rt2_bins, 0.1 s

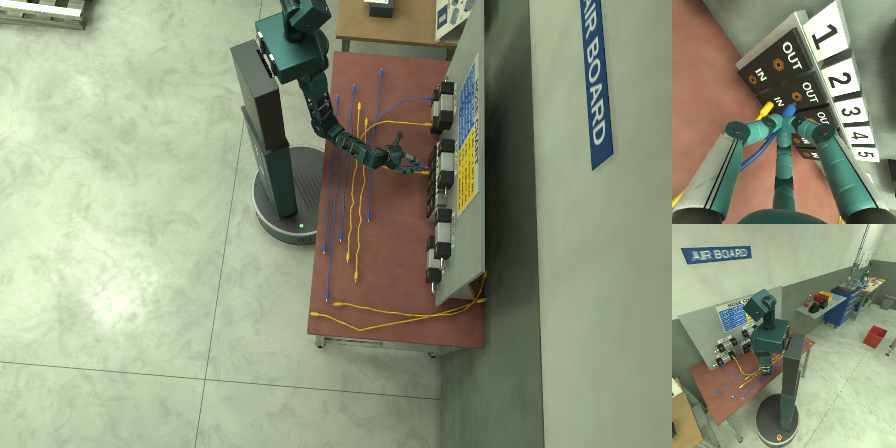R 382 -359 114, 74 -46 -49, -25 -87 44, 0, tips 0 -10 154, 4 2 152, -9 5 154. Base. Camera -346 -1001 2122, 15 26 -95, 90 -43 3

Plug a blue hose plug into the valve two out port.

0 130 127 128 128 129 131 255 128 128 128 128 128 128 128 128 128 128 128 128
